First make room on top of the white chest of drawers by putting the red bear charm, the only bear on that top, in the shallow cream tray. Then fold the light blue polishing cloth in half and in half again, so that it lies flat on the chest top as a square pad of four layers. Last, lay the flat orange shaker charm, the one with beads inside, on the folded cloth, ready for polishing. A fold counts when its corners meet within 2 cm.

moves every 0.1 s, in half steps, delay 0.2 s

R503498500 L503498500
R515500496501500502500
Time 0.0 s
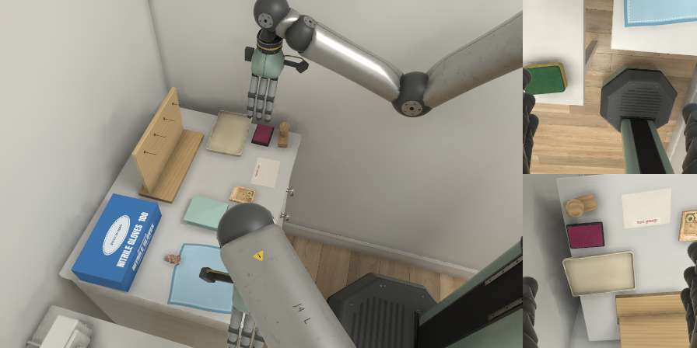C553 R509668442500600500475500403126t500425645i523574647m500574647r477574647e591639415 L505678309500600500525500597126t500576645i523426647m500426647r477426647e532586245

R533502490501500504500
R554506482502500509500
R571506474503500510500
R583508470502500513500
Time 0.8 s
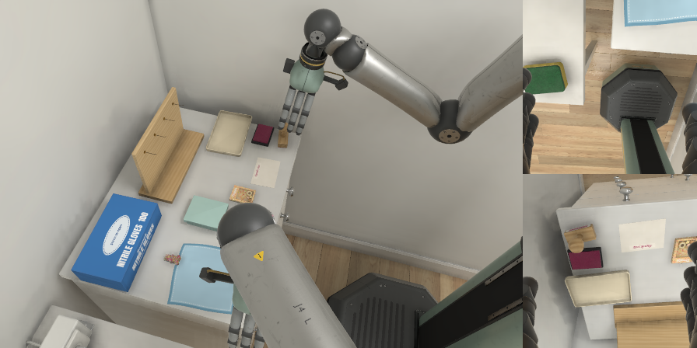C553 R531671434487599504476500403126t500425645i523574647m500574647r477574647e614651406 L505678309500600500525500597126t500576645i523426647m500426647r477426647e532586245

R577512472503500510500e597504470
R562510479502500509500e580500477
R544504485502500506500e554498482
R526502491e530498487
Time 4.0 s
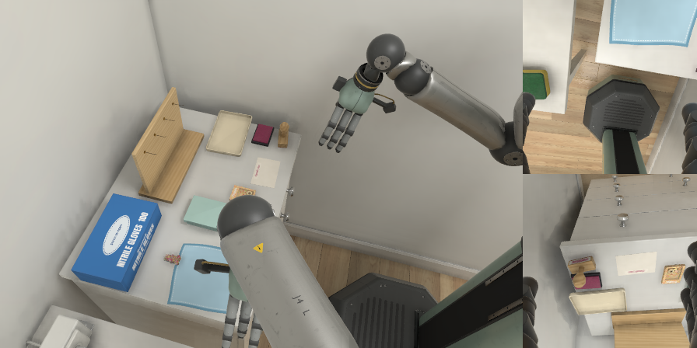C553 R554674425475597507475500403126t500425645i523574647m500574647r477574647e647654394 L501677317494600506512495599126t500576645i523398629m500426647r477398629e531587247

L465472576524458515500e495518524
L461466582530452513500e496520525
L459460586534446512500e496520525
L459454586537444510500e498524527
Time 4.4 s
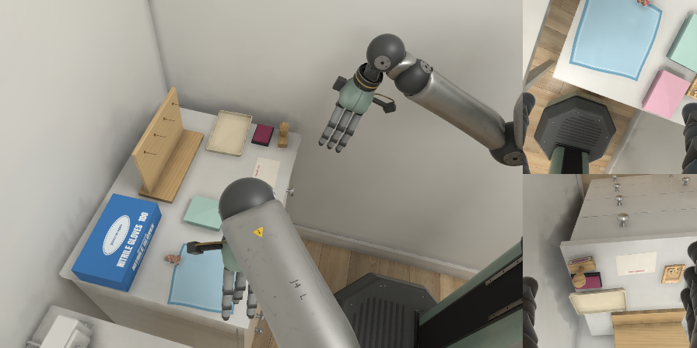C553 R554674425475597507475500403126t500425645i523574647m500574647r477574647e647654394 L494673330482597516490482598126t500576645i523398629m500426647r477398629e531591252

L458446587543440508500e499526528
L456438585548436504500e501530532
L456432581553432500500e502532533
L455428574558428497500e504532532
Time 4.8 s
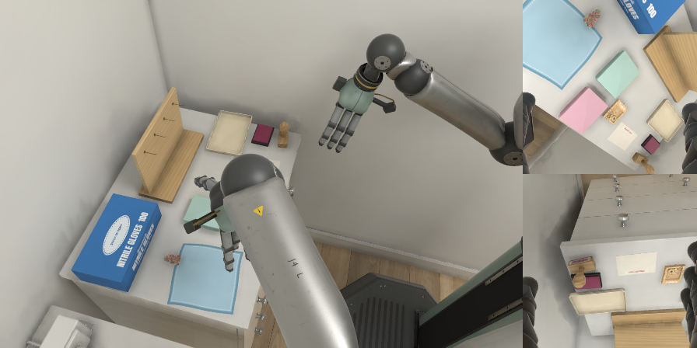C553 R554675425475597507475500403126t500425645i523574647m500574647r477574647e647654394 L484664349466589530454457577126t500576645i523398629m500426647r477398629e530596258

L455424564562424493500e506534531
L455422554569422488500
L457424540571422484500
L458426527574420482500
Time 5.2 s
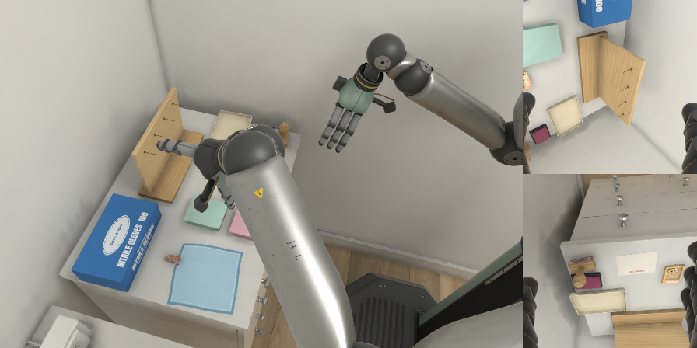C553 R554674425475597507475500403126t500425645i523574647m500574647r477574647e647654394 L473649367448575540425437521126t500576645i523398629m500426647r477397629e531603265

L457430512576420478500
L459438498579418476500e514532535
L462448486578418474500e514528532
L466458475578418471500e517530532
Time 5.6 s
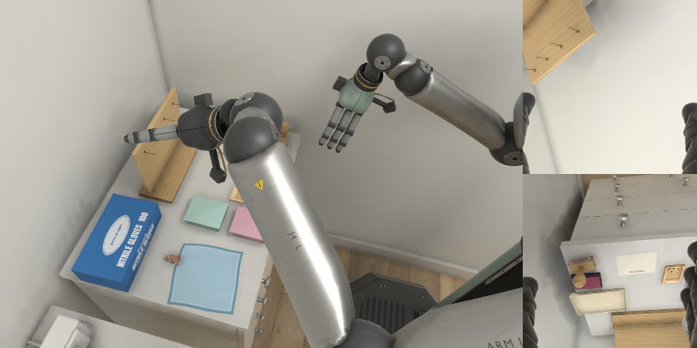C553 R554674425475597506475500403126t500425645i523574647m500574647r477574647e647654394 L461631374430560539433464435126t500576645i523398629m500426647r477397629e533611273

L472472463578418471500e517530530
L476486455577418470500e519528528
L483496450574418469500e519526528
L490506447570418470500e519524528
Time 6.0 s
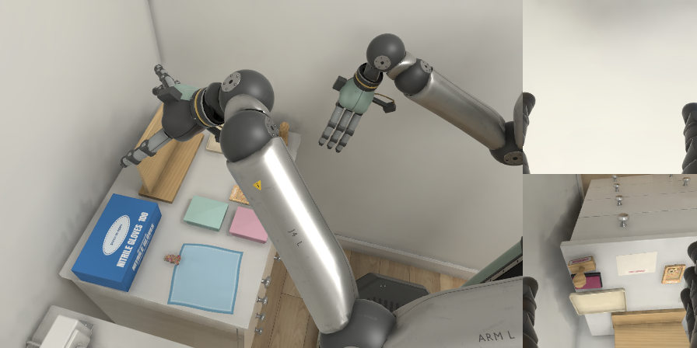C553 R554675425475597506475500403126t500425645i523574647m500574647r477574647e647654394 L453622369422556526487526404126t500576645i523398629m500426647r477397629e537618281

L498518447567420470500e519522526
L503522450566420471500
L506522458565418474500
L509522466565416474500
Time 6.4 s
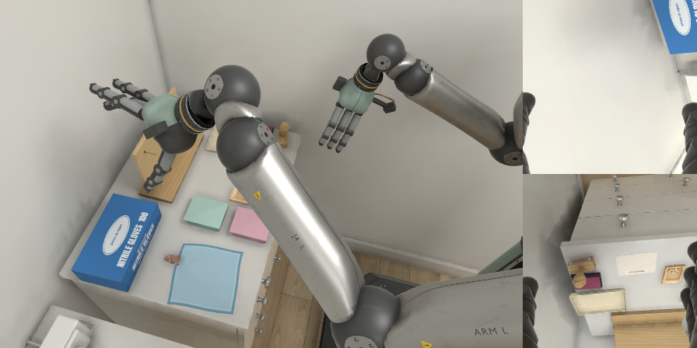C553 R554674425475597506475500403126t500425645i523574647m500574647r477574647e647654394 L450624357425566511550566445126t500576645i523398629m500426647r477397629e543625288

L512520473562418473500
L517520480558422474500
L521520484552428476500
L524522489546432478500
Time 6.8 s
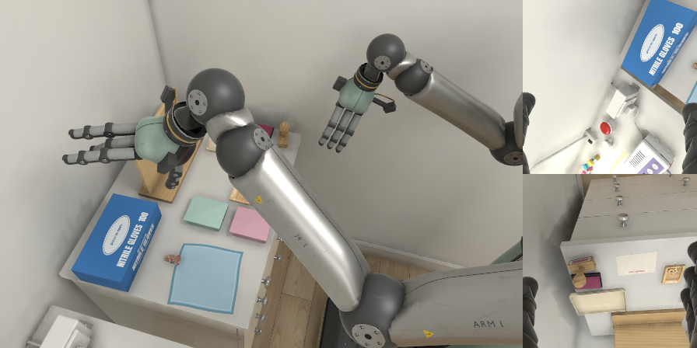C553 R554674425475597506475500403126t500425645i523574647m500574647r477574647e647654394 L451629350435576503576564512126t500576645i523398629m500426647r477397629e547628294

R502498499 L525524494540438477500
L525522496534446479500
L523518498530454480500
L522514499525462484500
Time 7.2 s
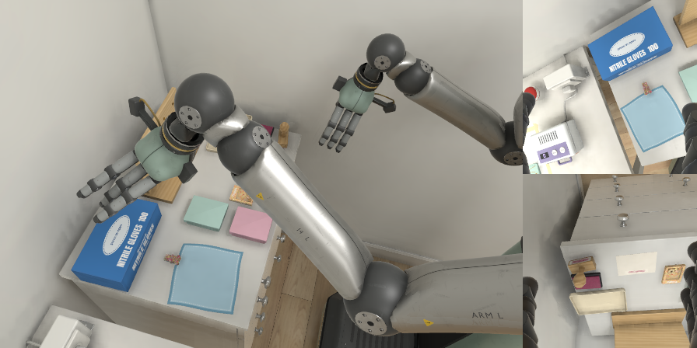C553 R554674425475597506475500403126t500425645i523574647m500574647r477574647e647654394 L457635347451587504558529576126t500576645i523398629m500426647r477397629e549629298

L517512500519468486500
L514508499514474489500
L510504500510484493500
L507502500505492496500
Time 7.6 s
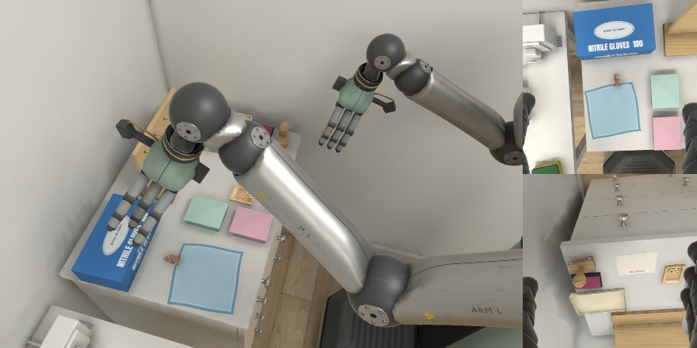C553 R554674425475597506475500403126t500425645i523574647m500574647r477574647e647654394 L461639347461592508534506594126t500576645i523398629m500426647r477397629e550630301

L504500499
hold
hold
hold
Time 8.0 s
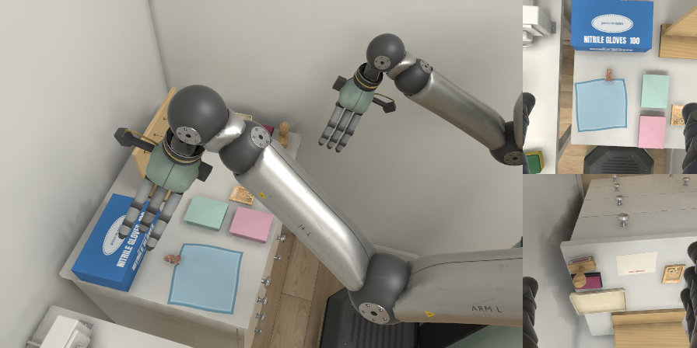C553 R554674425475597506475500403126t500425645i523574647m500574647r477574647e647654394 L462640347463593510526500597126t500576645i523398629m500426647r477397629e551630302

hold
L503496498
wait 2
L504498499502500499500
R502502499 L504502499
R502508499e498512501 L502508499500500500500e498510504
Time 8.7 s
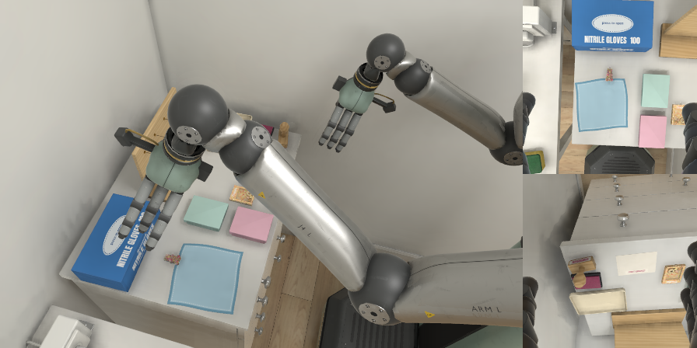C553 R554674425475597506475500403126t500425645i523574647m500574647r477574647e647654394 L462640347463593510526500596126t500576645i523398629m500426647r477397629e551630302

R502518499e497522502 L502518499e497520502
R502526499e497532502 L502526499e497528502
R502534499e497536500 L502534499e500534503
R503544500e502540499 L502544499e501540502
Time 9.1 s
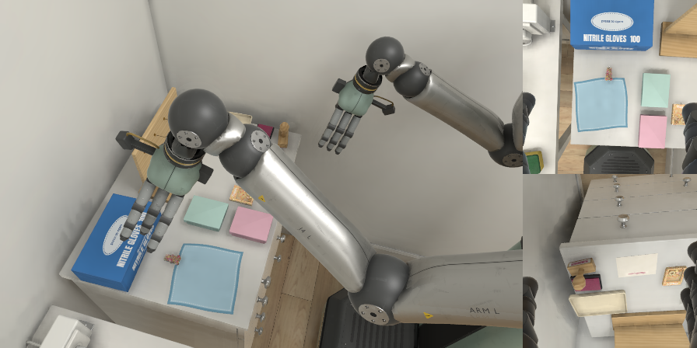C553 R554677425475597506475500403126t500425645i523574647m500574647r477574647e647656394 L463642347464593510526500596126t500576645i523398629m500426647r477397629e551633302

R503548500e502540499 L503548498e501542502
R502546499e500540500 L503546498e501542502
R502540499e498540501 L502538499e500538503
R502538499e498540501 L503536500e498538504
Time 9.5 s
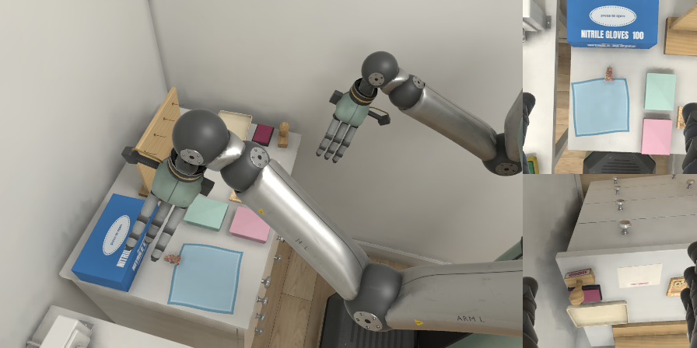C553 R554685426475597506475500403126t500425645i523574647m500574647r477574647e648664394 L462650347464593510526500596126t500576645i523398629m500426647r477397629e551642302

R502534499e496540501 L503534500e497538502
R502536499e496540501 L502538499e498538501
R502536499e497540502 L502536499e498536501
R502538499e498540501 L503538498e500538503
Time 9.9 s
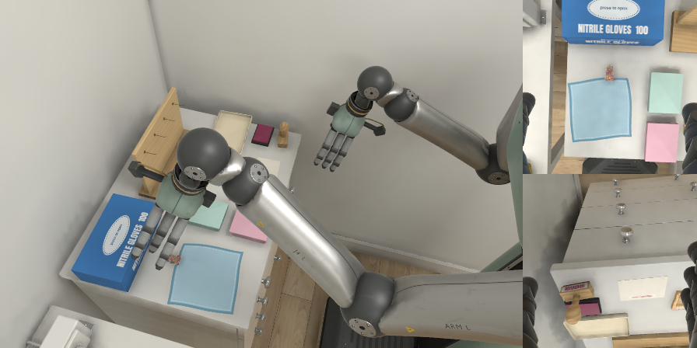C553 R554696425475597506475500403126t500425645i523574647m500574647r477574647e648673394 L463661347464593510526500596126t500576645i523398629m500426647r477397629e552650302

R502538499e498540501 L503536498e500538503
R502536499e497540500 L502536499e498538501
R502538499e498540501 L502538499e498538501
R502536499e498540501 L502538499e498538501
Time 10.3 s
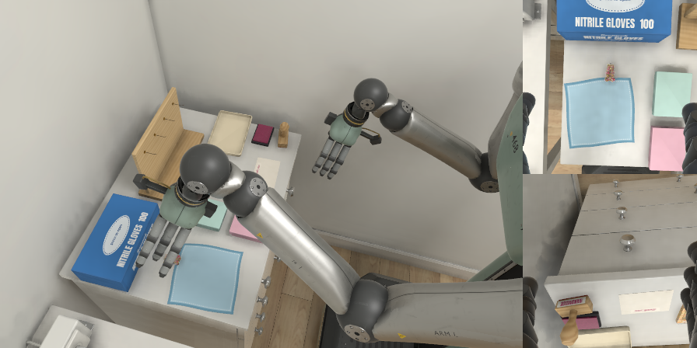C553 R554703425475597506475500403126t500425645i523574647m500574647r477574647e648682394 L463669347464593510526500596126t500576645i523398629m500426647r477397629e552659302

R502538499e498540501 L502538499e500538503
R500536500e497540500 L502536499e497538502
R503538500e498540501 L503536500e498538501
R503536500e498540501 L502536499e498538501
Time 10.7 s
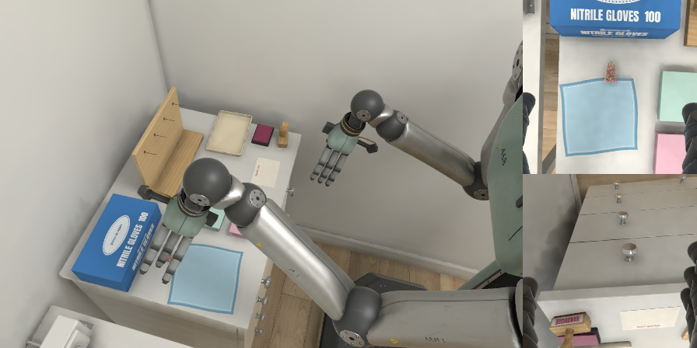C553 R554713425475597506475500403126t500425645i523574647m500574647r477574647e648690394 L462678347464593510526500596126t500576645i523398629m500426647r477397629e552668302

R502538499e498540501 L503540498e500540503
R502536499e498540501 L502538499e500538503
R502538499e498540501 L502536499e500538503
R502538499e498540501 L502536499e498538501
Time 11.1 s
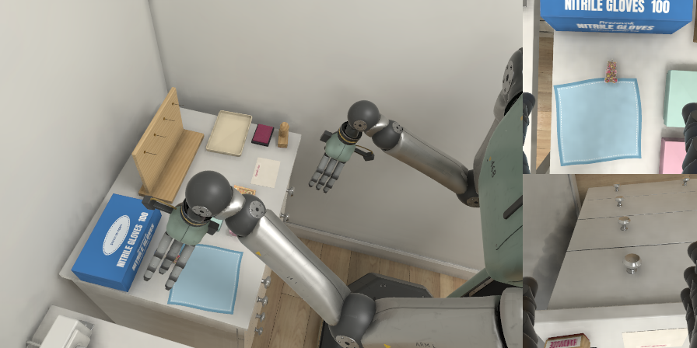C553 R554722426475597506475500403126t500425645i523574647m500574647r477574647e648699394 L463687347464593510526500596126t500576645i523398629m500426647r477397629e552677302

R502538499e498540501 L503538500e498538501
R500534500e496540501 L502532499e497536502
R500526500e492540503 L502526499e494534502
R502516499e495530504 L502516499e494524502
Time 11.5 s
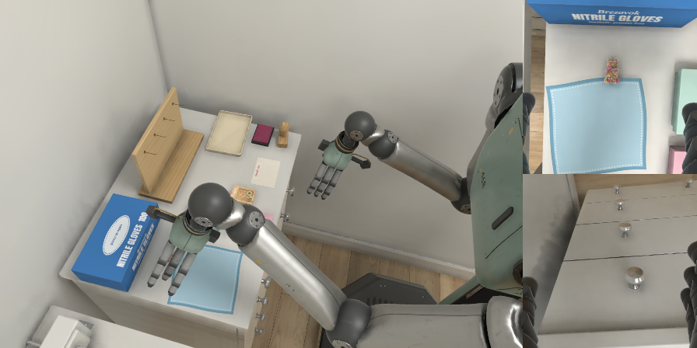C553 R554731425475597506475500403126t500425645i523574647m500574647r477574647e648708394 L463696347464593510526500596126t500576645i523398629m500426647r477397629e552685302

Re497514502 L502506499e497510502
hold
hold
R502502499
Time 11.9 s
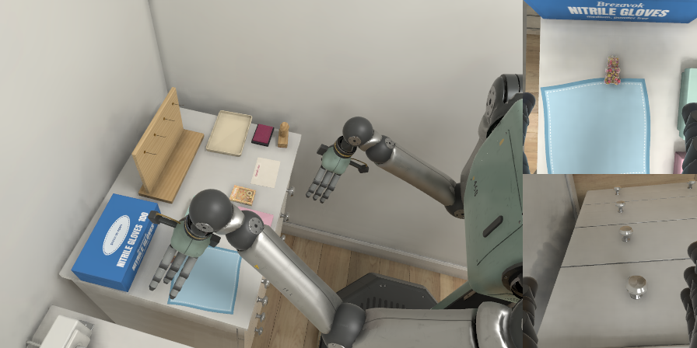C553 R554735425475597506475500403126t500425645i523574647m500574647r477574647e647714394 L463700347464593510526500596126t500576645i523398629m500426647r477397629e551691302

hold
Lt500499500m500501500
L498506501t500496500m500505500
L494512502500498503500t500494500m500506500
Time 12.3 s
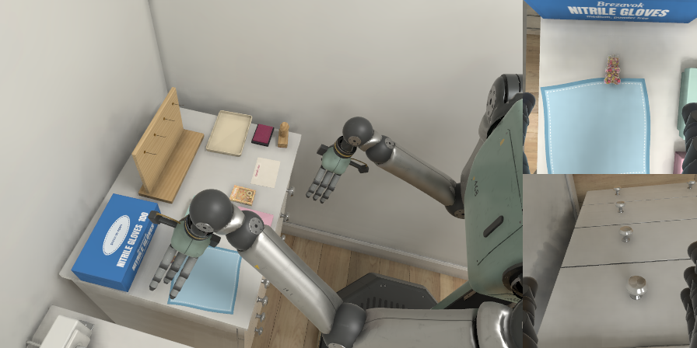C553 R554735425475597506475500403126t500425645i523574647m500574647r477574647e647714394 L463700347464593510526500596126t500576645i523398629m500426647r477397629e551691302

L491516502499498506500t500492500m500508500
L491516502t500491500m500505500
L494518502501498504500t500490500m500506500
L494518502501498504500t500491500m500507500
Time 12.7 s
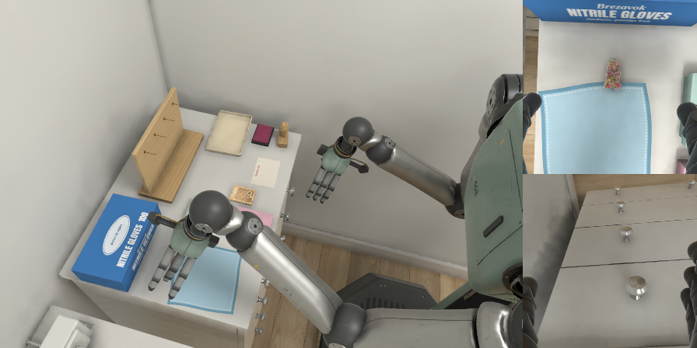C553 R554735425475597506475500403126t500425645i523574647m500574647r477574647e647714394 L461702347462592509525501597119t500570645i523398629m500433647r477397629e551691302

L494518502499498506500t500493500m500510500
L492514503t500494500m500511500
L492516503501500504500t500494500m500511500
L494516505501500504500t500494499m500511500
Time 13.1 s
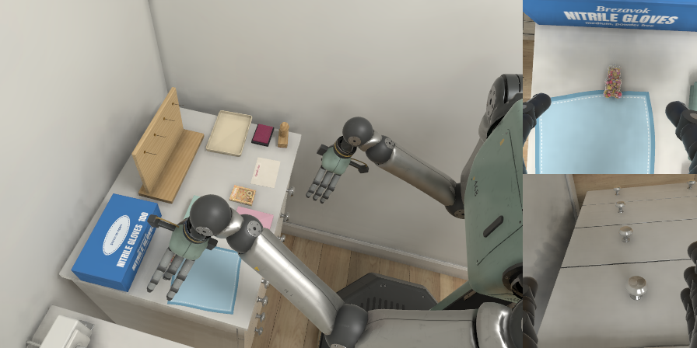C553 R554735425475597506475500403126t500425645i523574647m500574647r477574647e647714394 L459707348459591509524502597100t500559646i523398629m500441647r477397629e552692302

L495516504499498506500t500494499m500511500
L494516502t500493499m500511500
L491518502501498504500t500492500m500512500
L492516503501498504500t500492500m500512500
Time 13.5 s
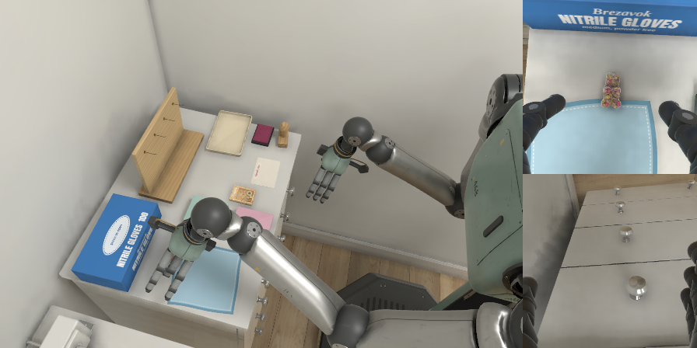C553 R554735425475597506475500403126t500425645i523574647m500574647r477574647e647714394 L457710349456590508523503597081t500553645i523398629m500454647r477397629e553693302

L495510504t500491500m500510500
Lt500491500m500505500
L502498499t500491500m500504500
Lt500490500
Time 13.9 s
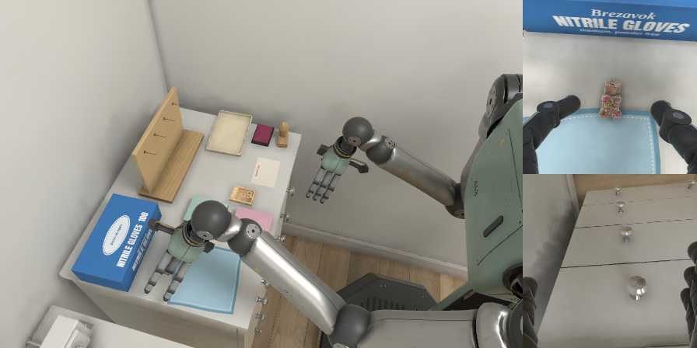C553 R554735425475597506475500403126t500425645i523574647m500574647r477574647e647714394 L455714350454588508522503597060t500545645i523398629m500467647r477397629e554693302

Lt500497500
Lt500497499i500502502m500507498r500502502
Lt500499500i500499500m500501500r500499500
L497510500500502493500t500495500
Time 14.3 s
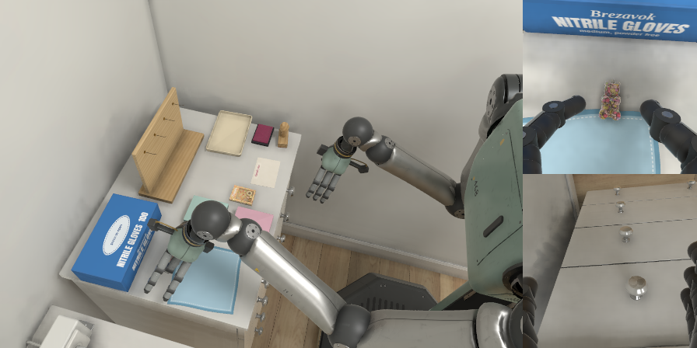C553 R554735425475597506475500403126t500425645i523574647m500574647r477574647e647714394 L455714350454588508522503597047t500536645i523398629m500471647r477397629e554693302

L496522501498502481500m500499500
L494526502499502478500t500495500
L493524500498502481500t500499500m500502500
L497516500499502486500t500496499i500501501m500507499r500501501
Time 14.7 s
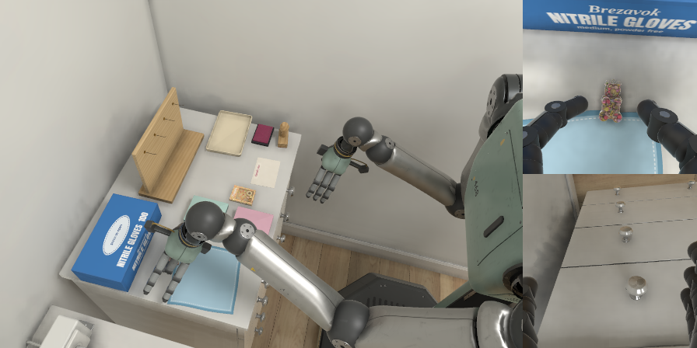C553 R554735425475597506475500403126t500425645i523574647m500574647r477574647e647714394 L455716350458590508523502597043t500534645i523398629m500473647r477398629e553691305

Lt500498500i500499499m500499500r500499499
Lt500498500m500498500
Li500499499m500500501r500499499
Lt500496500
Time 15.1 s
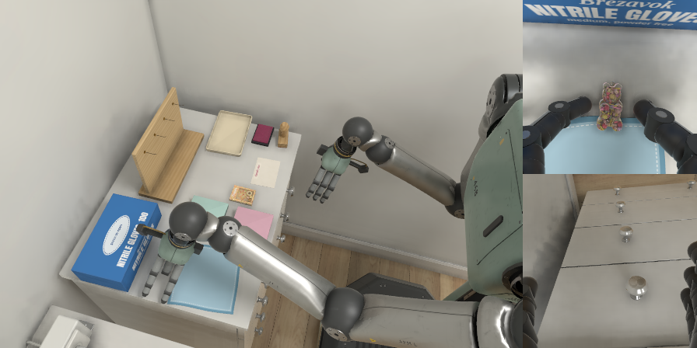C553 R554735425475597506475500403126t500425645i523574647m500574647r477574647e647714394 L454721350470595508525500597035t500530645i523398630m500477646r477398630e550687309

Lt500498500m500502500
Lt500494499i500501501m500508498r500501501
Li500504503m500506498r500504503
Li500505504m500506498r500505504
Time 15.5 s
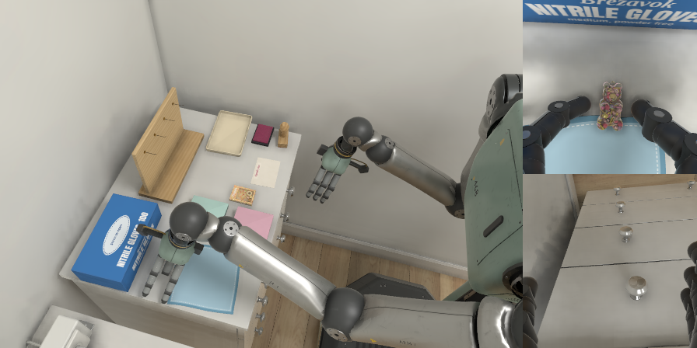C553 R554735425475597506475500403126t500425645i523574647m500574647r477574647e647714394 L454720350470595508525500597035t500528645i523399631m500475647r477399631e550687309

Lt500495499i500505504m500505499r500505504
Lt500495499i500506505m500506499r500506505
Lt500494499i500507505m500506499r500507505
Lt500494499i500507505m500507498r500507505
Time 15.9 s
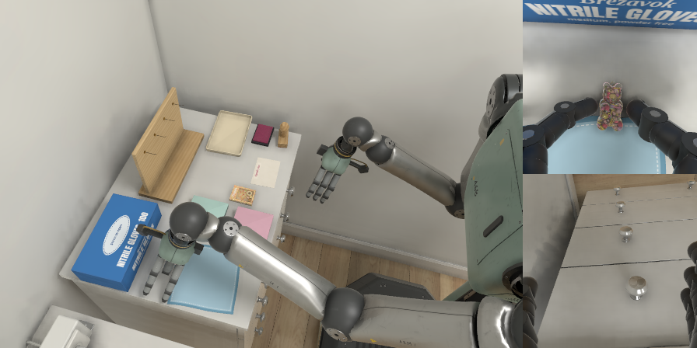C553 R554735425475597506475500403126t500425645i523574647m500574647r477574647e647714394 L454721350470595508525500597025t500524644i523403634m500482645r477403634e550687309

Lt500495499i500504503r500504503
Lt500495499i500504503m500507498r500504503
Lt500495499i500503501
Lt500494499i500501500m500508498r500501500
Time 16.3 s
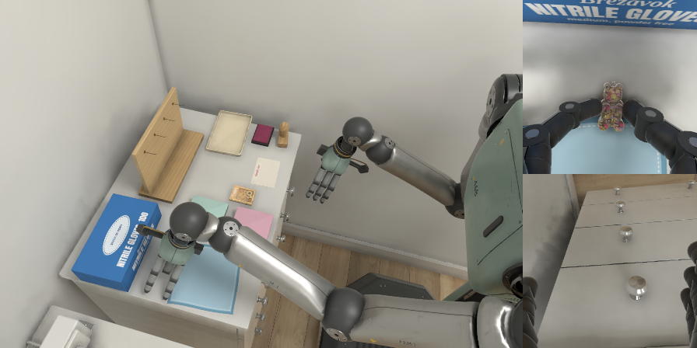C553 R554735425475597506475500403126t500425645i523574647m500574647r477574647e647714394 L454721350470595508525500597016t500520643i523410640m500486644r477410640e550687309

hold
Lt500493498m500509497
hold
hold
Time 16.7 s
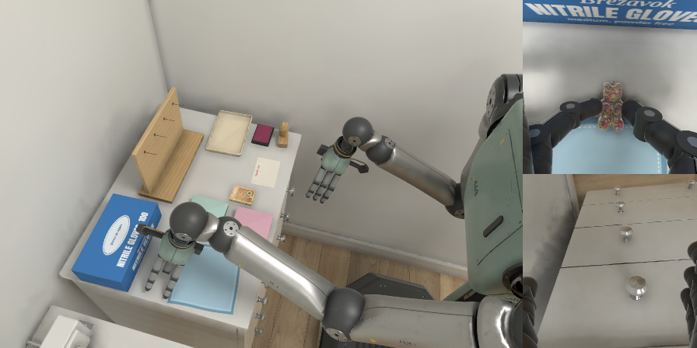C553 R554735425475597506475500403126t500425645i523574647m500574647r477574647e647714394 L454721350470595507525500597015t500519644i523416643m500486645r477414642e550687309

hold
hold
Le500502493
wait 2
Le495498494
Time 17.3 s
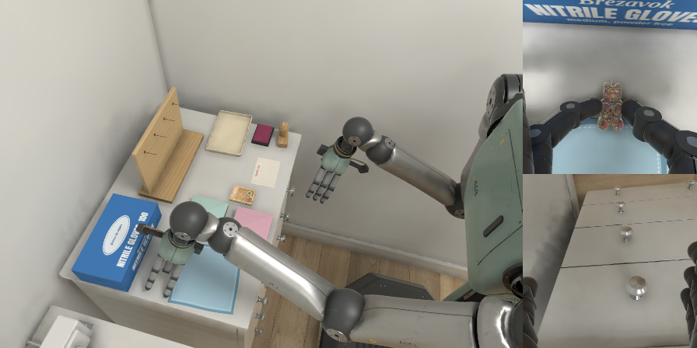C553 R554735425475597506475500403126t500425645i523574647m500574647r477574647e647714394 L454721350470595507524500597015t500519644i523417643m500486645r477415643e550688308

hold
Le491494494
hold
Le486488495
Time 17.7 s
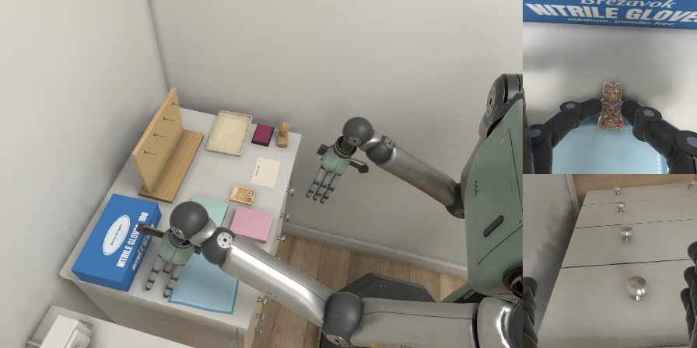C553 R554735425475597506475500403126t500425645i523574647m500574647r477574647e647714394 L454721350470595507524501597015t500519644i523417643m500486645r477416643e549688307

Le482482496
Le481482494
L503496500e482482496
L506480501e488484504
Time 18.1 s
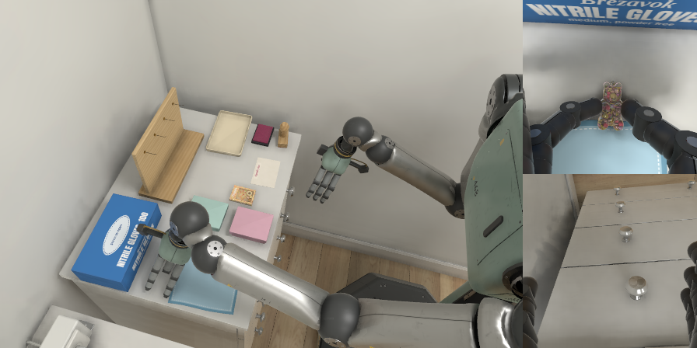C553 R554735425475597506475500403126t500425645i523574647m500574647r477574647e647714394 L454721350470595507524501597015t500519644i523417643m500486645r477416643e547686305

L507460502
L514438515501502502500
L520430530502506503500
L526448558503512508500
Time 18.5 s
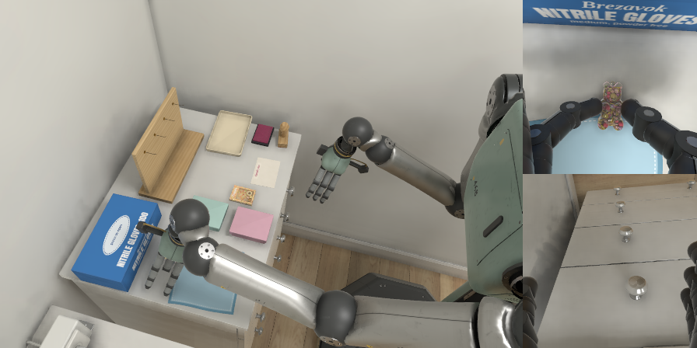C553 R554735425475597506475500403126t500425645i523574647m500574647r477574647e647714394 L454717350470595507524500597015t500519644i523417643m500486645r477416643e545683307

L529478586506518511500
L533496598508522514500
L533500598509524516500
L535500596508524514500e502500506
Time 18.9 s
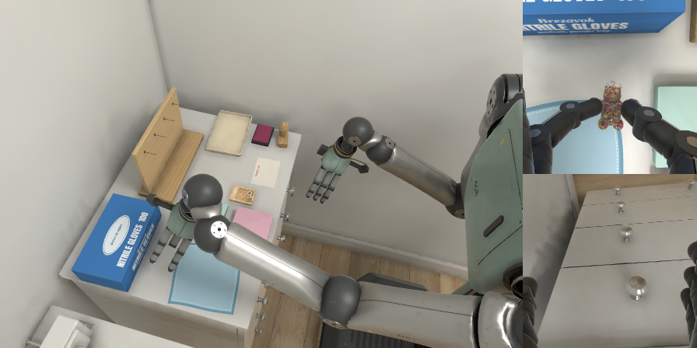C553 R554735425475597506475500403126t500425645i523574647m500574647r477574647e647714394 L459706363465593513533499594015t500519644i523417643m500486645r477416643e548683314

L533500598508522514500
L533500600508522514500
L532500599509524516500
L530500597509524516500
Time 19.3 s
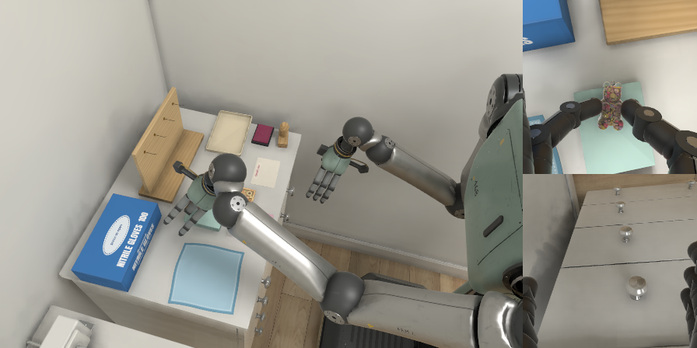C553 R554735425475597506475500403126t500425645i523574647m500574647r477574647e647714394 L466706386459588525549499587015t500519644i523417643m500486645r477416643e549683316

L529500598509524516500e487480510
L527498600509522516500e486472518
L528496604509522516500e489468528
L530498603510524513500e491466532
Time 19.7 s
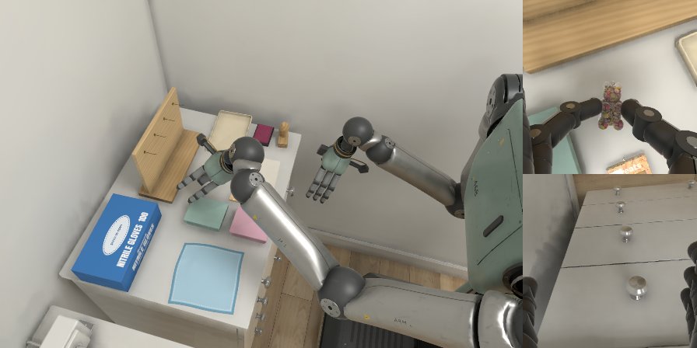C553 R554735425475597506475500403126t500425645i523574647m500574647r477574647e647714394 L473707408454581537564501577015t500519644i523417643m500486645r477416643e548681318

L530500597510524513500e495468534
L528506587508520514500e503472538
L524514575507516512500e509474538
R502498499 L517522552506510508500
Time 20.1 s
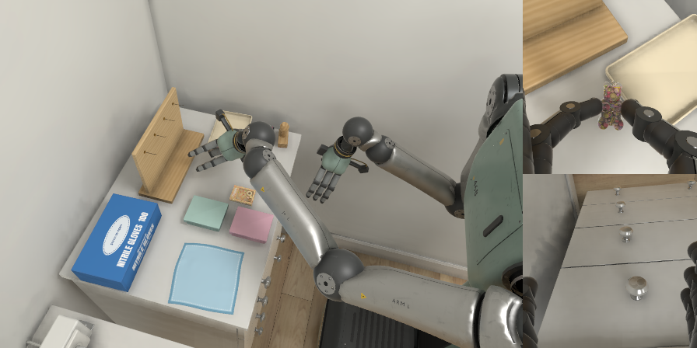C553 R554735426475597506475500403126t500425645i523574647m500574647r477574647e647714394 L479707431454574550576503565015t500519644i523417643m500486645r477416643e546673324

L509528528
L504520512
L503506500
hold
